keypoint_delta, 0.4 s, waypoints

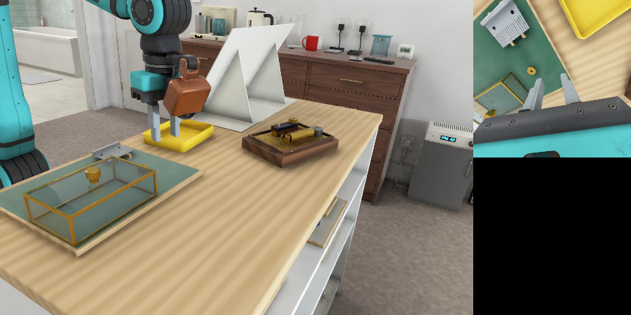R -129 247 632, 0 100 0, 74 0 67, 33. Camera 334, 2 42 91, 100 -5 0

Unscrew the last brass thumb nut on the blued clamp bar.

R609487566488501540515501462
